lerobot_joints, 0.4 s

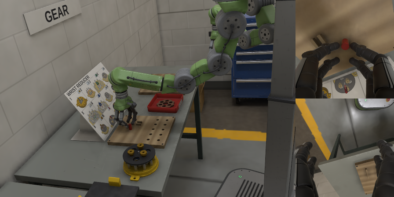R joints 31 -38 94 62 105 165 -16, 376 -372 144, 0 0 -100, 0 100 0, 126, tips 18 -74 147, 18 74 147, -18 74 147, -18 -74 147. L joints 27 17 34 55 131 133 3, 533 424 32, 0 0 -100, 20 98 0, 20, tips 19 18 147, 18 -18 147, -18 -18 147, -18 18 147. Torso joints 763. Base. Camera -330 1333 761, 55 -71 -44, -82 -56 -14
{"right_j1.pos": 30.7, "right_j2.pos": -37.8, "right_j3.pos": 94.1, "right_j4.pos": 62.1, "right_j5.pos": 104.8, "right_j6.pos": 165.0, "right_j7.pos": -15.9, "right_grip.pos": 100, "right_thumb_x.pos": 18.4, "right_thumb_y.pos": -73.8, "right_thumb_z.pos": 146.7, "right_index_x.pos": 18.4, "right_index_y.pos": 73.7, "right_index_z.pos": 146.7, "right_middle_x.pos": -18.4, "right_middle_y.pos": 73.7, "right_middle_z.pos": 146.7, "right_ring_x.pos": -18.4, "right_ring_y.pos": -73.7, "right_ring_z.pos": 146.7, "left_j1.pos": 26.6, "left_j2.pos": 16.6, "left_j3.pos": 33.9, "left_j4.pos": 54.7, "left_j5.pos": 131.1, "left_j6.pos": 132.9, "left_j7.pos": 2.7, "left_grip.pos": 16, "left_thumb_x.pos": 18.7, "left_thumb_y.pos": 18.0, "left_thumb_z.pos": 146.8, "left_index_x.pos": 18.4, "left_index_y.pos": -17.9, "left_index_z.pos": 146.7, "left_middle_x.pos": -18.4, "left_middle_y.pos": -18.2, "left_middle_z.pos": 146.6, "left_ring_x.pos": -18.4, "left_ring_y.pos": 17.8, "left_ring_z.pos": 146.7, "t1.pos": 763.1, "forward.pos": 0.0, "left.pos": 0.0, "turn_left.pos": 0.0}

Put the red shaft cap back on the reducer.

{"right_j1.pos": 30.7, "right_j2.pos": -37.8, "right_j3.pos": 94.1, "right_j4.pos": 62.1, "right_j5.pos": 104.8, "right_j6.pos": 165.0, "right_j7.pos": -15.9, "right_grip.pos": 100, "right_thumb_x.pos": 18.4, "right_thumb_y.pos": -73.8, "right_thumb_z.pos": 146.7, "right_index_x.pos": 18.4, "right_index_y.pos": 73.6, "right_index_z.pos": 146.7, "right_middle_x.pos": -18.4, "right_middle_y.pos": 73.6, "right_middle_z.pos": 146.7, "right_ring_x.pos": -18.4, "right_ring_y.pos": -73.6, "right_ring_z.pos": 146.7, "left_j1.pos": 26.6, "left_j2.pos": 16.5, "left_j3.pos": 33.9, "left_j4.pos": 54.8, "left_j5.pos": 131.0, "left_j6.pos": 132.9, "left_j7.pos": 2.7, "left_grip.pos": 0, "left_thumb_x.pos": 18.7, "left_thumb_y.pos": 10.7, "left_thumb_z.pos": 146.8, "left_index_x.pos": 18.4, "left_index_y.pos": -11.8, "left_index_z.pos": 146.7, "left_middle_x.pos": -18.4, "left_middle_y.pos": -12.1, "left_middle_z.pos": 146.6, "left_ring_x.pos": -18.4, "left_ring_y.pos": 11.7, "left_ring_z.pos": 146.7, "t1.pos": 763.1, "forward.pos": 0.0, "left.pos": 0.0, "turn_left.pos": 0.0}
